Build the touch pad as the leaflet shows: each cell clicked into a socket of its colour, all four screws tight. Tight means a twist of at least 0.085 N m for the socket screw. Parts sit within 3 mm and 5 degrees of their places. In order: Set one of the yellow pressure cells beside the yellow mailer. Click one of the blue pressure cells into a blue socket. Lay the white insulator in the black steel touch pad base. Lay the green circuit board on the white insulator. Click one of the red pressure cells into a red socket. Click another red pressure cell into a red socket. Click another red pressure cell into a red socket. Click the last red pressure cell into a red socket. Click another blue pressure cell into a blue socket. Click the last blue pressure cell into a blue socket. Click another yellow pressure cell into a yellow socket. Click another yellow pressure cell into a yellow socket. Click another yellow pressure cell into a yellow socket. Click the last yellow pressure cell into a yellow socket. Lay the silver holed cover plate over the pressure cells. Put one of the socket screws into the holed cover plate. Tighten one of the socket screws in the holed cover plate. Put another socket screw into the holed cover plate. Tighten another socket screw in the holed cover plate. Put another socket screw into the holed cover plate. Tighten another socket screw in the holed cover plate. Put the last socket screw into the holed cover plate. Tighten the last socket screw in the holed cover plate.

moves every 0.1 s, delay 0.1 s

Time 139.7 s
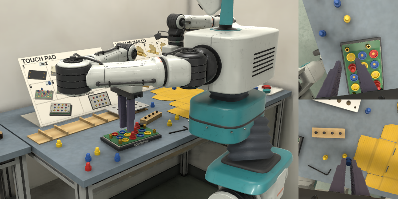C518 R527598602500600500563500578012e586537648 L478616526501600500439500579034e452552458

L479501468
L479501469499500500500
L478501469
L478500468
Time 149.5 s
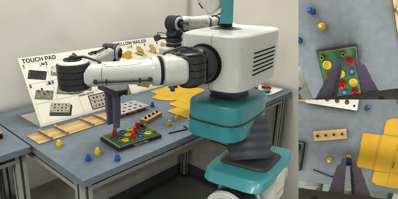C518 R525600598500600501573499568012e582537647 L465617540500600499440501580034e450553468

R490505485500517501500 L487495470
R490506485500516500500 L486500469
R489506484499516500500 L485502468
R488505484499517501500 L485501468
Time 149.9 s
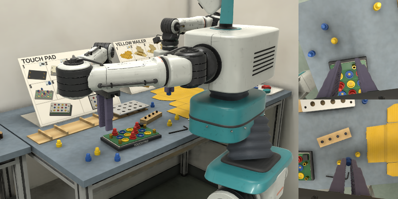C518 R520602591500600501588499548012e574537644 L460615527501600500440501580034e454552454

R489505485500517501500 L486501468
R490505485500516500500 L486502468
R490505484500516500500e483496490 L486503468
R490506484500517500500 L487504469500499500500
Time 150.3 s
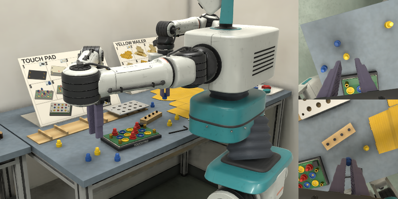C518 R515605583500600501598500520012e565536639 L452616511501600500440501580034e463552436

R489506484500517501500 L489510474
R490506485499516501500 L491518479
R490506485499516500500 L494523488
R489506484500517500500 L498524495
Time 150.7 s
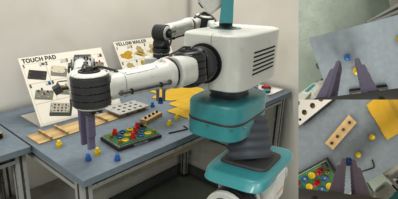C518 R511607577500600500600500498012e559536636 L449622502501600500439501579034e468552430

R489505484500517500500 L499518499
R489504485500516501500 L500511500
R490505485500516501500 L500505500
R491505484500517500500
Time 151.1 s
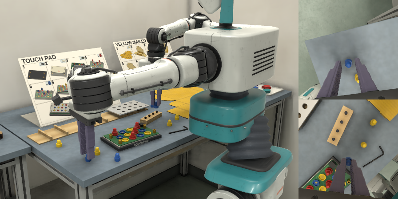C518 R506609570500600501596500473012e552536630 L448629501501600500439501579034e468553429

R490505484500517500500e487497486
R489505484499516501500
R489505485499516501500
R489506485500516500500
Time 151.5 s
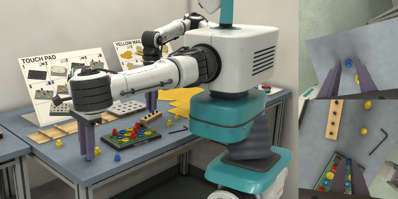C518 R501611563500600500586500449012e547535624 L448629501501600500439501579034e468553429

R490506485500517500500
R490507484500517501500
R490508484500515501500
R490509485500513500500
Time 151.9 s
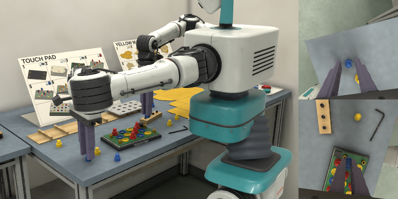C518 R496615556500600500569500427012e540536616 L448629501501600500439501579034e468553429

R491514488500509500500
R493519491500505501500
R496516494
R498511497
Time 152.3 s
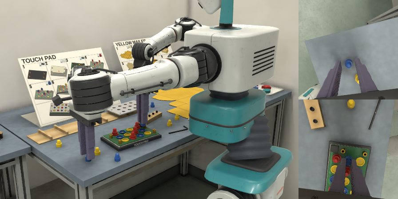C518 R493622551500600501561501421012e536540612 L448629501501600500439501579034e468553429

hold
hold
R500500500
hold
R500500500500500499500
